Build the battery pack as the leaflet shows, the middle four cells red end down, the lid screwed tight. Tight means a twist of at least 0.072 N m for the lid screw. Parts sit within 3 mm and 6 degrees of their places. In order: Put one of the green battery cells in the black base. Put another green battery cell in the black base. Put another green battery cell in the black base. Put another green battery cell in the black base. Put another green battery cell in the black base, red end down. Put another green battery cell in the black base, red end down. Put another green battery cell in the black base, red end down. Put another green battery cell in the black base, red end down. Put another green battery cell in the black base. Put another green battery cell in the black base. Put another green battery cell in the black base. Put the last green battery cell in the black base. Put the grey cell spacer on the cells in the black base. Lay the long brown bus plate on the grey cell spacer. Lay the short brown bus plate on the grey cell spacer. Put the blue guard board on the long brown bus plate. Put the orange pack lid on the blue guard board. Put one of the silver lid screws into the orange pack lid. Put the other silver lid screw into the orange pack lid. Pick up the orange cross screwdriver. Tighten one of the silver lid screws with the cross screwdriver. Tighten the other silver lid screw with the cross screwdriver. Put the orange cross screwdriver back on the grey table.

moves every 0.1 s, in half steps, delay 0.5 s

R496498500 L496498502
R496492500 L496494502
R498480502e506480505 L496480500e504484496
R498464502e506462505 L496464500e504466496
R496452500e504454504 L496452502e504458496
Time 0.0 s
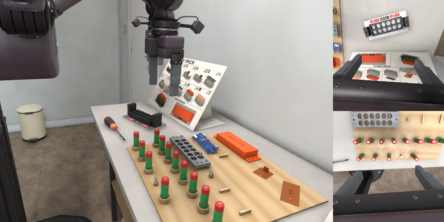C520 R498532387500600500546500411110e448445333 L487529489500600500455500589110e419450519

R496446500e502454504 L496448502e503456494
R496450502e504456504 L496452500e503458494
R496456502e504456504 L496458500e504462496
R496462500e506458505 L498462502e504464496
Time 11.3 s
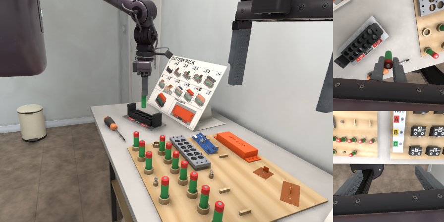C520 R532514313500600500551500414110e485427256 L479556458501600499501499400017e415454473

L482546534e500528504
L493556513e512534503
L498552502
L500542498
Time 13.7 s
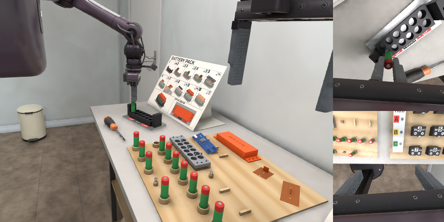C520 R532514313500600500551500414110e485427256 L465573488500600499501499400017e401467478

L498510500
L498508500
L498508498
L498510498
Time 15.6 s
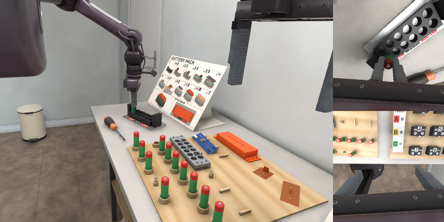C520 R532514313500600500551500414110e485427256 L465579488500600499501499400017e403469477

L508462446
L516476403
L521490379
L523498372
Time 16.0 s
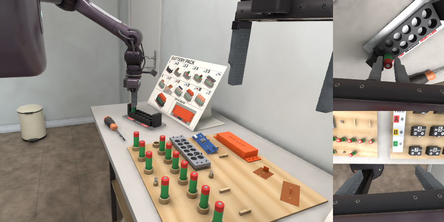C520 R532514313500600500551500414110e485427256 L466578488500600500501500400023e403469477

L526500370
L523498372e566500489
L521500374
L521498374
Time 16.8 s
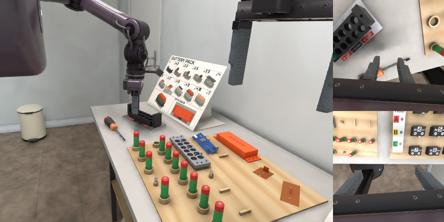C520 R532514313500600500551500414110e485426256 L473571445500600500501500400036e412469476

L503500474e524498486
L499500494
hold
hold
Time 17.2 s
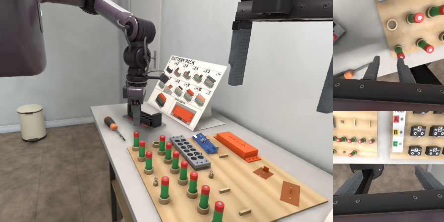C520 R532514313500600500551500414110e485426256 L478571420500600500501500400036e430472469

hold
hold
L496500502
L496500504
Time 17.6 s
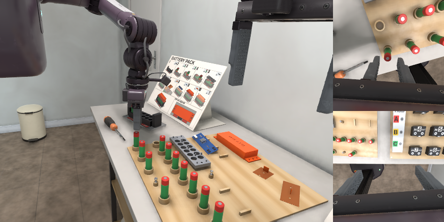C520 R532514313500600500551500414110e485427256 L479571414500600500501500400036e435472466

hold
hold
hold
L498500500
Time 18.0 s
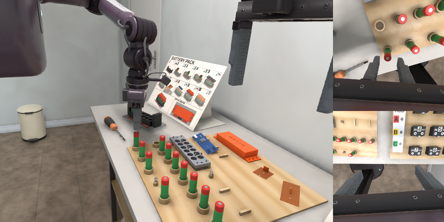C520 R532514313500600500551500414110e485427256 L479571414500600500501500400036e435472466

L498512500
L498526500
L498532502
L498528502
L498516500
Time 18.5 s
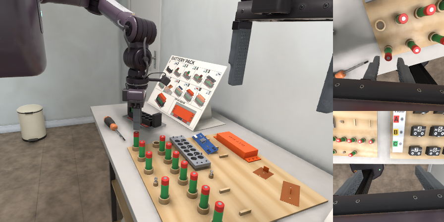C520 R532514313500600500551500414110e485427256 L478571415500600500501500400036e435472466

hold
hold
L498498502500500498464
hold
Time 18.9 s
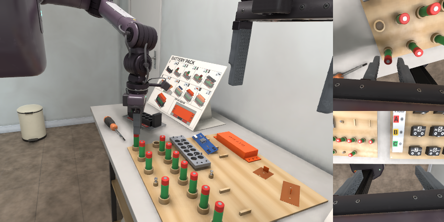C520 R532514313500600500551500414110e485427256 L479576415500600500501500400036e436475466

hold
hold
hold
hold
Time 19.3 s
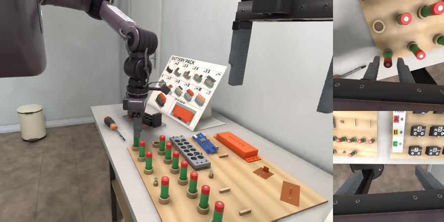C520 R532514313500600500551500414110e485427256 L479578414500600500501500400036e436476465

hold
hold
hold
hold
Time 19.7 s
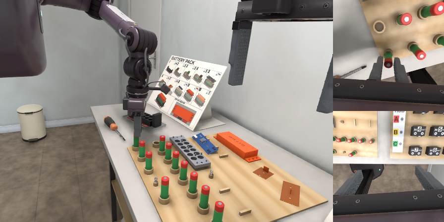C520 R532514313500600500551500414110e485427256 L479578415501600500501500400018e436476466

L496476500
L496446500
L496414504
L495396512e486422503
L491414549500500502500e465406508
L485444591e435436521
L482472617e419472530
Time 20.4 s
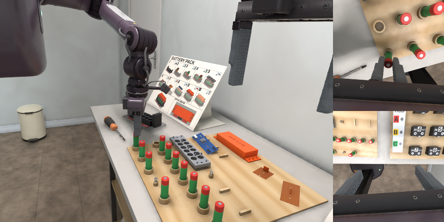C520 R532514313500600500551500414110e485427256 L479576415501600500501500400017e436475466

L481492627e423494526
L481500627e429500521
L483498627
L481498625
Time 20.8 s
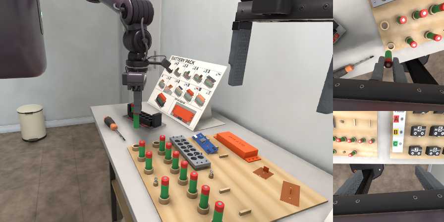C520 R532514313500600500551500414110e485427256 L478557419501600500501500400017e430460468

L481498625
L481500625
L483500621
L483512603
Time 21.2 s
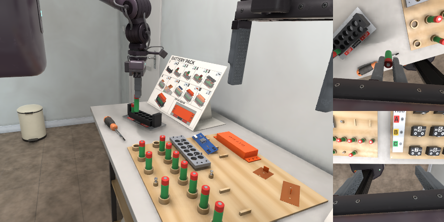C520 R532514313500600500551500414110e485427256 L475554446500600499501499400017e412457474

L488528579
L493544546
L496554518
L498554502
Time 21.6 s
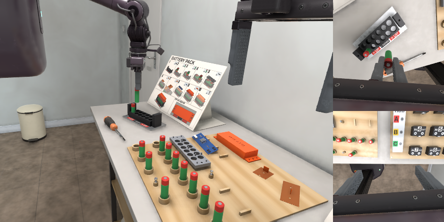C520 R532514313500600500550500414110e485427256 L472554474500600499501499400017e402458476

L498546498e514532501
L498526498e504526502
hold
hold
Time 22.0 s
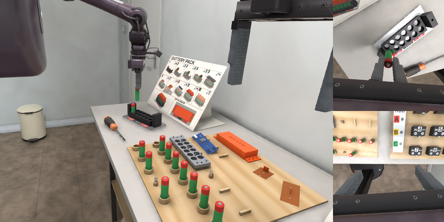C520 R532514313500600500551500414110e485427256 L470560492500600499501499400017e403461477

hold
hold
hold
L500498498
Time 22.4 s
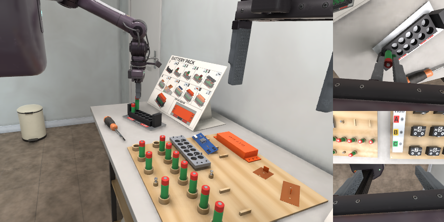C520 R532514313500600500551500414110e485426256 L470570493500600500501500400017e405467477

L500498496
hold
hold
hold
L498500500
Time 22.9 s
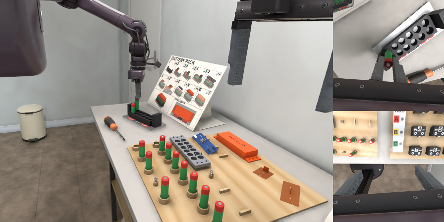C520 R532514313500600500551500414110e485427256 L470570493500600500501500400017e405467477

L498504502
L498508502500502500500
L498510500
L498510498
L498510498
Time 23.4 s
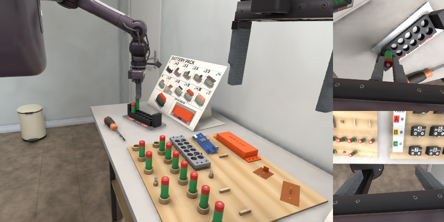C520 R532514313500600500551500414110e485427256 L470570492500600500501500400017e405467477

L498510498
L498508498
L498508498
L498508498
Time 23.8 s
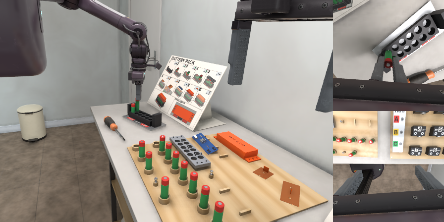C520 R532514313500600500551500414110e485427256 L470572493500600500500500400017e406468477

L498510500
L498510500
L498510498
L498506498
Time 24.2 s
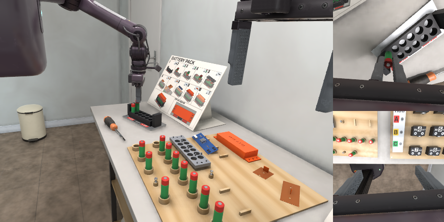C520 R532514313500600500551500414110e485427256 L470575493500600500500500400017e406469477

hold
hold
L498500500500500500510
L498500500500500500506
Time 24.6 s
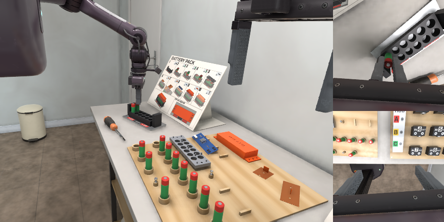C520 R532514313500600500551500414110e485427256 L470577493500600500500500400017e407470477

hold
hold
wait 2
L498488498
L498464498
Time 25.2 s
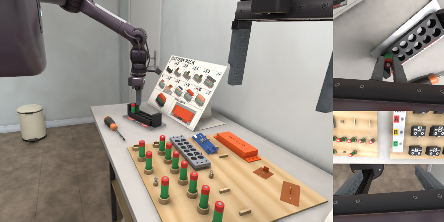C520 R532514313500600500551500414110e485427256 L470578493500600500500500400017e407471477

L506456477500500500513
L523472432
L537488395
L544496382e545496493
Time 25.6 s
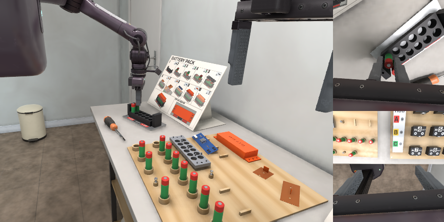C520 R532514313500600500551500414110e485427256 L470578493500600500500500400023e407471477

L545498380e553498489
L545498378e560504486
L543500380e566506481
L543498380e577504472
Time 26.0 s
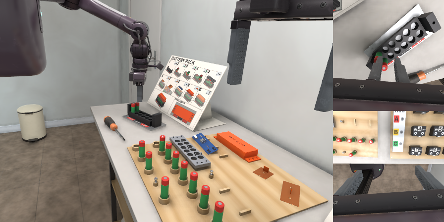C520 R531514313500600500551500414110e485427256 L473571483500600500500500400031e406468477

L543498380
L545500380
L542502384
L542498386500500498500
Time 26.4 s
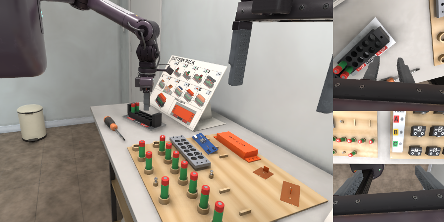C520 R532514313500600500550500414110e485427256 L483571456500600500500500400036e417468474

L534498401
L524498428
L514498457
L504500482
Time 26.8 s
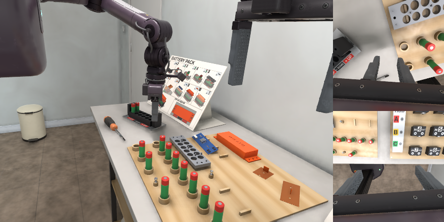C520 R532514313500600500551500414110e485427256 L493571430500600500500500400036e434470467

hold
hold
hold
hold
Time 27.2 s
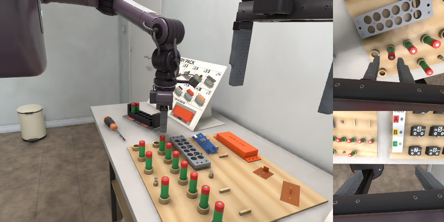C520 R532514313500600500550500414110e485427256 L500571410500600500500500400036e448473456

hold
L496498502
L496498504
hold
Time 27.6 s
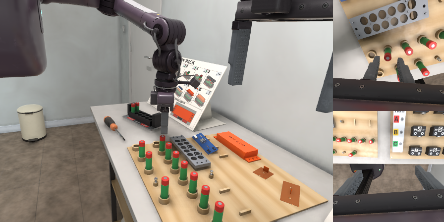C520 R532514313500600500551500414110e485426256 L500571409500600500500500400036e449473454

hold
hold
L498516500
L498534502
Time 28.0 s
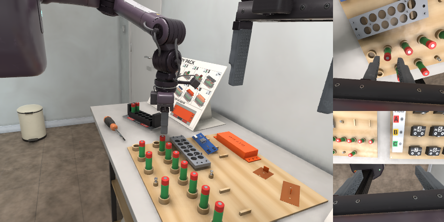C520 R532514313500600500550500414110e485427256 L500571409500600500500500400036e449473454

L498538502
L498534502
L498520502
L496506500
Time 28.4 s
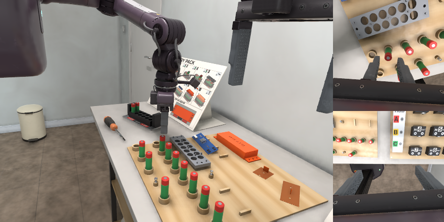C520 R532514313500600500551500414110e485427256 L500571409501600500500500400036e449473455

hold
L496498500500500500464
L498498502
hold
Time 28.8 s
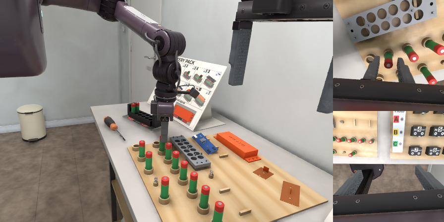C520 R532514313500600500551500414110e485427256 L501580410500600500500500400036e450478453

hold
hold
hold
hold
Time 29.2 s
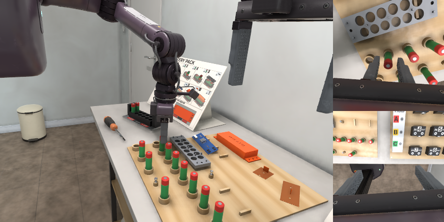C520 R532514313500600500551500414110e485427256 L500580409500600500500500400036e450478453

hold
L496474500
L496446500e500466504
Re504498504 L496412502e495440508
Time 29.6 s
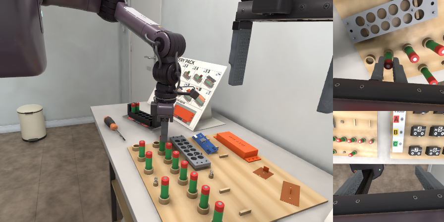C520 R532514313500600500551500414110e485427256 L501580410500600500500500400017e450478453

L493394513e487416509
L477412550e464410522
L459444588e437438542
L448474611e422472552
L445494619
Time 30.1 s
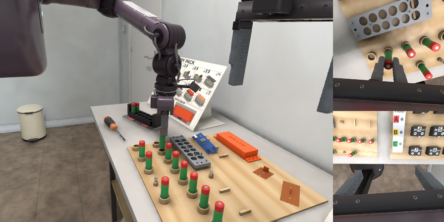C520 R532514313500600500551500414110e485427256 L500572410500600500500500400017e450474454

L445500621
L447500619
L448498617
L448498615
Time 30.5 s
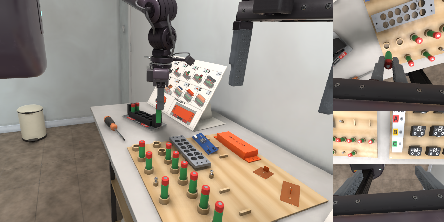C520 R532514313500600500551500414110e485427256 L495555423501600500500500400017e441458460

L445498619
L446502617
L455512600
L466526577
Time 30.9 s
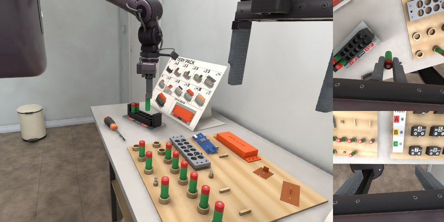C520 R532514313500600500550500414110e485427256 L484556450500600500500500400017e421457471

L479542544
L490554517
L496556504e518536502
L498546500
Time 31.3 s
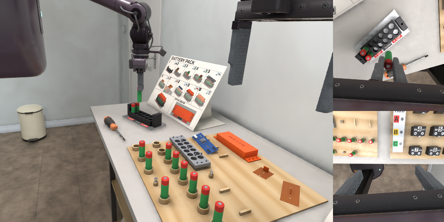C520 R532514313500600500551500414110e485427256 L473556476501600500500500400017e405459476

L498526498
hold
L498498498
hold
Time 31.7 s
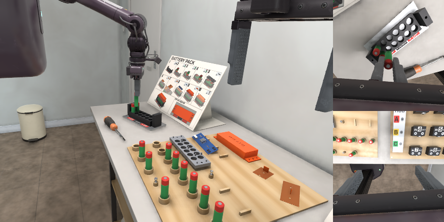C520 R532514313500600500551500414110e485427256 L470566484500600500500500400017e403463477

hold
hold
hold
L498498498
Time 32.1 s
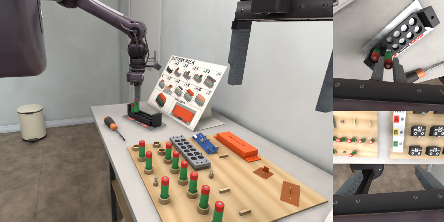C520 R532514313500600500551500414110e485427256 L470571485500600500500500400017e404467477

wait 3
L498502498
L500506498
L500508500
L498510500
L498510498
L498510498
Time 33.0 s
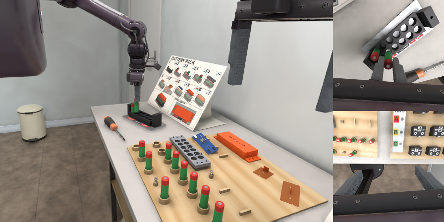C520 R532514313500600500551500414110e485427256 L470571484500600500500500400017e404467477

L498508500
L498508500
L498510498
L498510498
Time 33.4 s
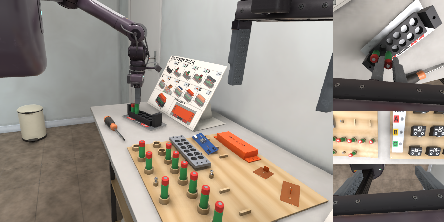C520 R532514313500600500551500414110e485427256 L470574484500600500500500400017e405468477

L498510500
L498510500
L498510498
L498508498
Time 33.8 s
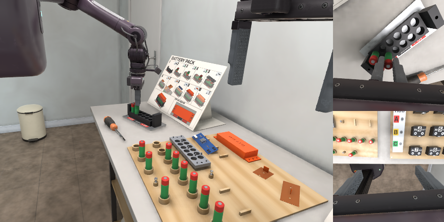C520 R532514313500600500551500414110e485427256 L470576484500600500500500400017e406469477

hold
L498498500
hold
hold
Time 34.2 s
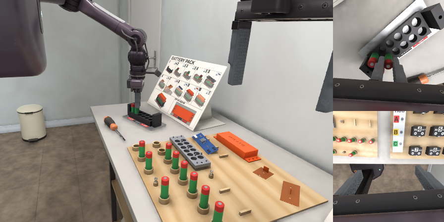C520 R532514313500600500551500414110e485427256 L470579484500600500500500400017e407470477

hold
hold
hold
L498498498500500500510
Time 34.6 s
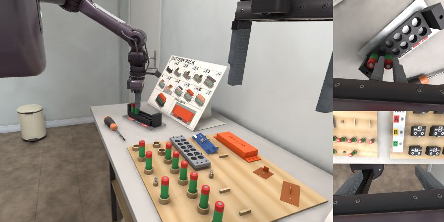C520 R532514313500600500551500414110e485427256 L470579484500600500500500400017e407470477

L498498498500500500506
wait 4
L498492500
L498472500
L499456486500500500513
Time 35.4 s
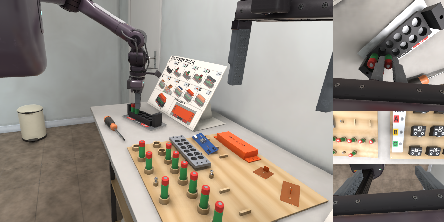C520 R532514313500600500551500414110e485427256 L470579484500600500500500400017e407470477

L508462443
L516478403
L522490384
L523496376
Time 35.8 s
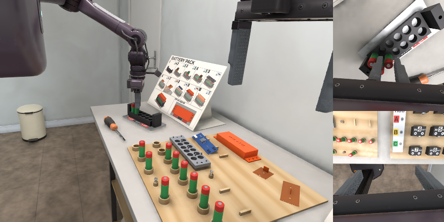C520 R532514313500600500551500414110e485427256 L470578484500600500500500400023e407470477

L523500374e562500486
L523500376
L521498375
L519498375
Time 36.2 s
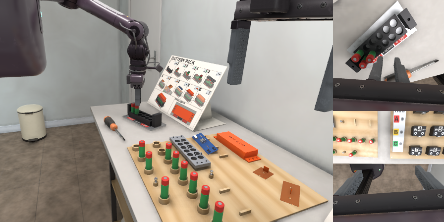C520 R532514313500600500551500414110e485427256 L472571470500600500500500400023e406467477

L521500375
L523500378
L521500379e586512445
L517498393e578508444
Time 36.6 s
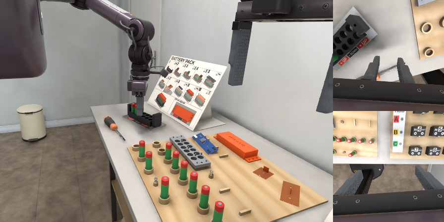C520 R532514313500600500550500414110e485427256 L478571442500600500500500400036e418468474

L512498419
L507500448
L502500478
L498498496
